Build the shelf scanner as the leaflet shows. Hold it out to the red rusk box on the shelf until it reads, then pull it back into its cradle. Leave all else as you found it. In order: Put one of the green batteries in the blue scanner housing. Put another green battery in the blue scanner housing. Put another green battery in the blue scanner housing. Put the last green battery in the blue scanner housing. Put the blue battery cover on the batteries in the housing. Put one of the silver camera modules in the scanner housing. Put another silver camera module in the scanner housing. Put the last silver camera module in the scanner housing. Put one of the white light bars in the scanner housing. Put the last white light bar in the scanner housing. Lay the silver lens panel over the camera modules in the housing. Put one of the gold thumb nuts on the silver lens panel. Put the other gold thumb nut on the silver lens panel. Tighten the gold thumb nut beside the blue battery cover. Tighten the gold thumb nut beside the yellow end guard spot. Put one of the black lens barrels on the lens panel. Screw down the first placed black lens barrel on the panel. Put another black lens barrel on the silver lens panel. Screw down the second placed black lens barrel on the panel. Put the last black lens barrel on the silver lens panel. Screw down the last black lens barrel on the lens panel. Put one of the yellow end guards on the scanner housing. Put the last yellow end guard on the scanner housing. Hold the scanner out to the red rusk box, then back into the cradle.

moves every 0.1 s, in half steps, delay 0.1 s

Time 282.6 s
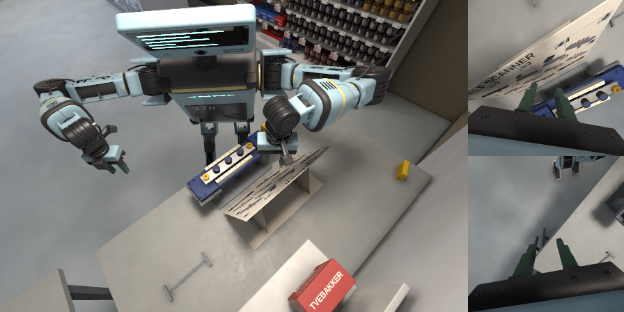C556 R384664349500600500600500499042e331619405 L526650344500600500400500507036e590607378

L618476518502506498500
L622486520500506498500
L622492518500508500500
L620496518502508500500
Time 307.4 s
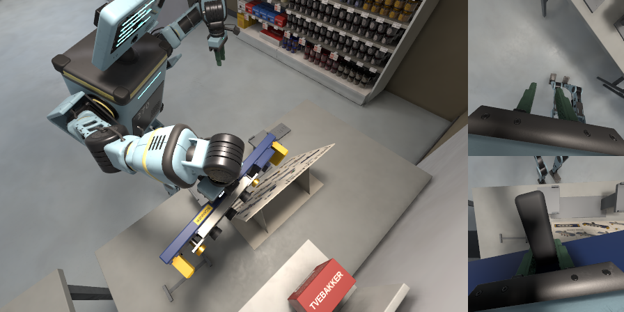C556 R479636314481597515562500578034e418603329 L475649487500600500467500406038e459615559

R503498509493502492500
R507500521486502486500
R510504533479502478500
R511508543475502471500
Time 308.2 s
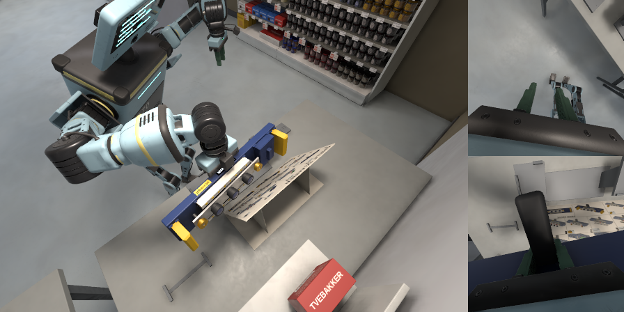C556 R483643328510598485568504574034e404597320 L475649487500600500467500406038e459615559

R518522574458504454500e501488508
R519526572456502454500e521496518
R520534567456502454500
R518540562456504454500
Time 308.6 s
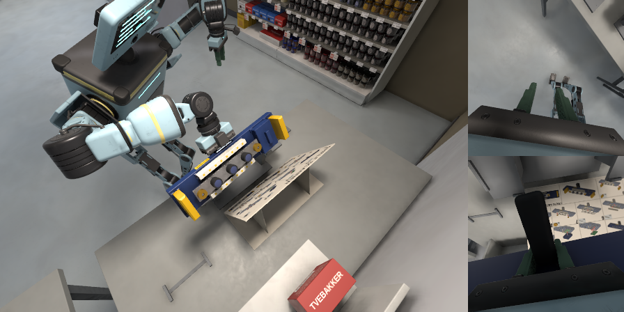C556 R488650343540580455572503569034e404594321 L475649487500600500467500406038e459615559

R515546554455504457500
R515552548453504457500
R514558544453504457500
R512566540454504459500e595560606
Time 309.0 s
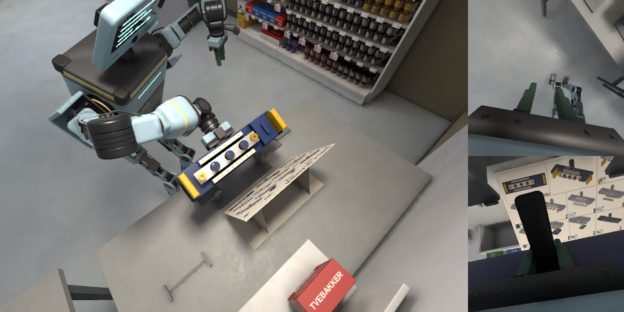C556 R491661354558544431576501565034e420597334 L475649487500600500467500406038e459615559

R512572538454504461500e587574613
R508580533461502467500e573600601 Le500500500
R503584526470500475500e549606576
R500570513483500487500
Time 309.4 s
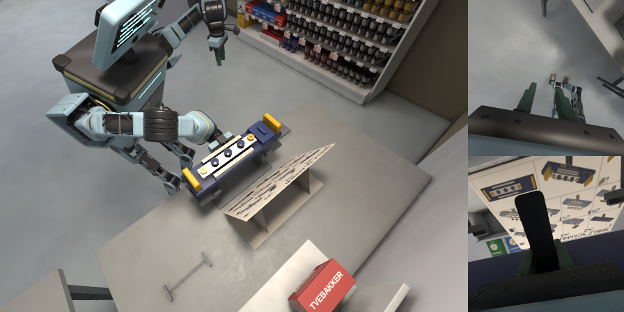C556 R494679362562505422578500563034e439615357 L475649487500600500467500406038e460615559

R498544505
R497518499
hold
hold
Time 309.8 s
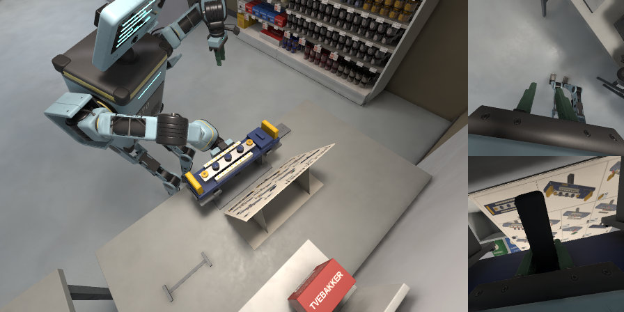C556 R494688363563498422578501563034e442627363 L475649487500600500467500406038e459615559

hold
R500504500
R499512503502498499500
R499518503
R500516500
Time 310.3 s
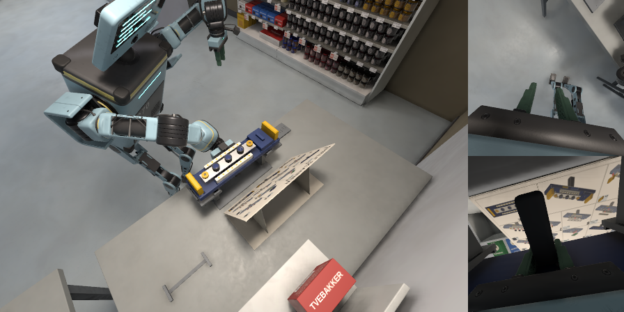C556 R494690363563499422578500563034e442629363 L475649487500600500467500406038e459615559

R500514500
R498510501
R498504501
hold
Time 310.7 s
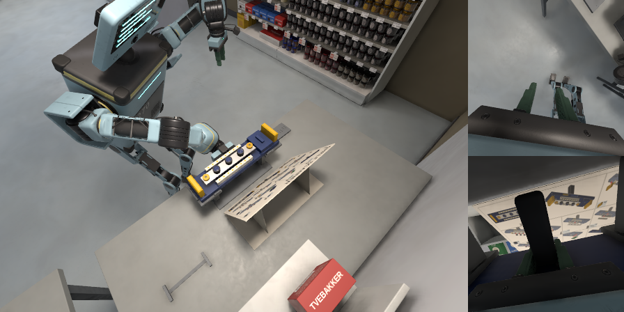C556 R494693363563498423577500563034e442632363 L475649487500600500467500406038e459615559

hold
R498506501501500502526
hold
hold
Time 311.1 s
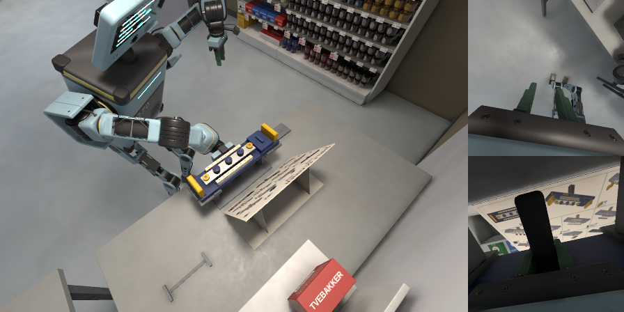C556 R494693363563498423577500563041e442632364 L475649487500600500467500406038e459615559

hold
hold
R495502504
R491502512
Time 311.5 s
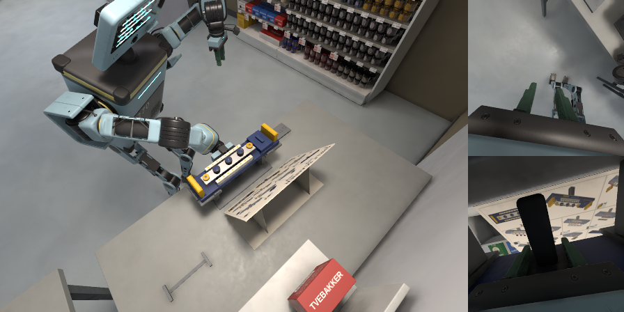C556 R493694363563499423577501563060e442633364 L475649487500600500467500406038e459615559

R480502526503500501500
R467502544506500504500e505492526
R451498560515500512500e505478526
R443488567525500521500e500462513
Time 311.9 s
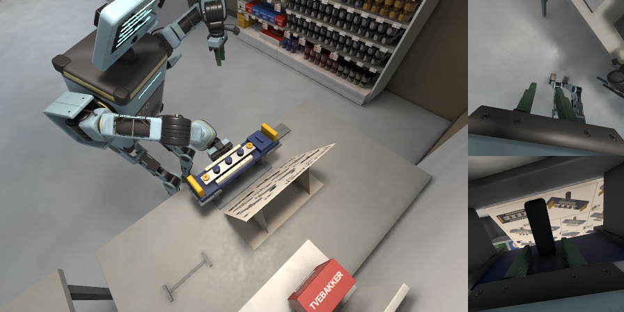C556 R488695370563503423577500563060e443632366 L475649487500600500467500406038e459615559

R443470561533496533500
R450452550536492542500
R457434534535488545500
R464428524537486544500
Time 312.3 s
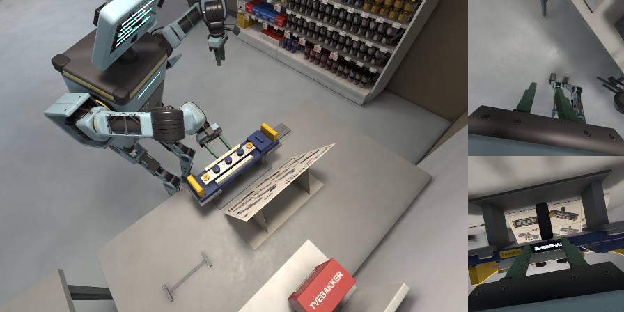C556 R476687382561538431574504567060e441620363 L475649487500600500467500406038e459615559

R468424518536482542500
R468422518538478540500
R471426519537478538500
R473432518533480533500e438466429
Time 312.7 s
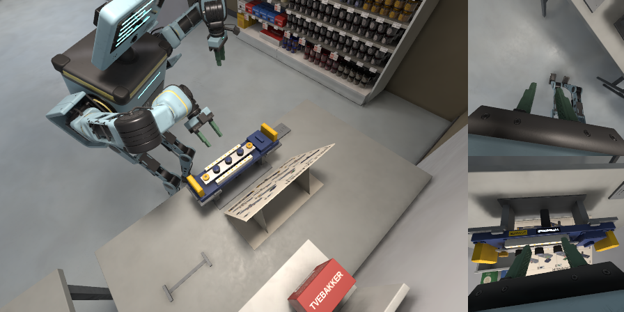C556 R469671387552572454562505579060e430605344 L475649487500600499467499406038e459615559

R479446514526482525500e449474448
R486460509521486516500e464488464
R494478506512494509500e482496481
hold
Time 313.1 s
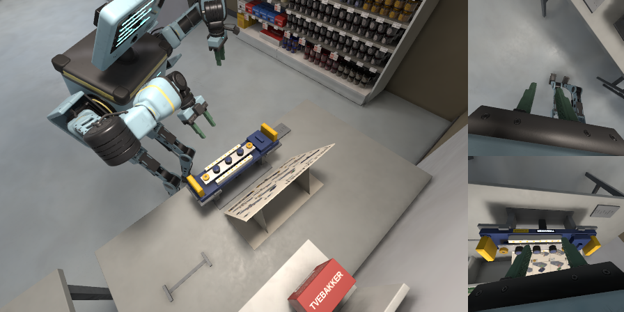C556 R464661389544586474551500586060e419599332 L475649487500600499467500406038e459615559

hold
hold
hold
hold
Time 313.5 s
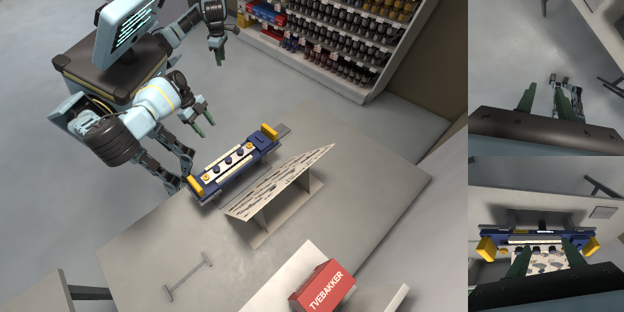C556 R464661390543587474551500586060e419599331 L475649487500600500467500406038e459615559

hold
hold
hold
hold
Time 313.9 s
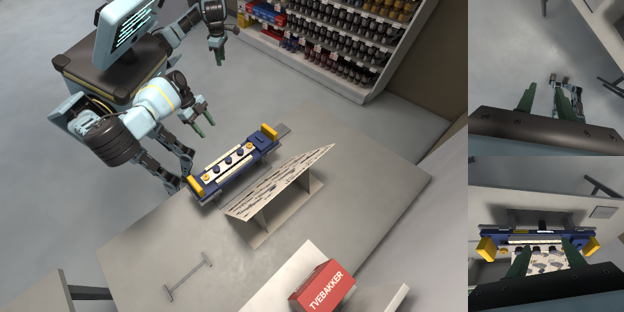C556 R464661390543586474551500586060e419599331 L475649487500600500467500406038e459615559

hold
hold
hold
hold
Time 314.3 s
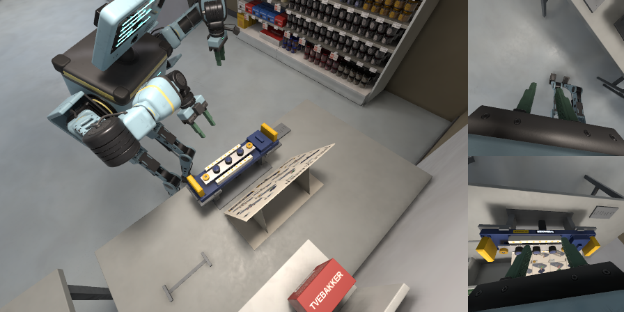C556 R464661390543586474551500586060e419599331 L475649487500600500467500406038e459615559

hold
hold
hold
hold
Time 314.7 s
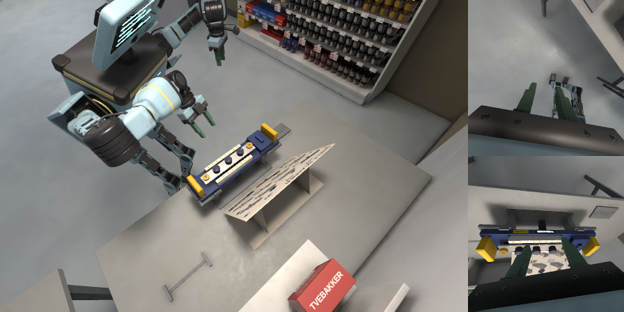C556 R464661390543586474551500586060e419599331 L475649487500600500467500406038e459615559

done
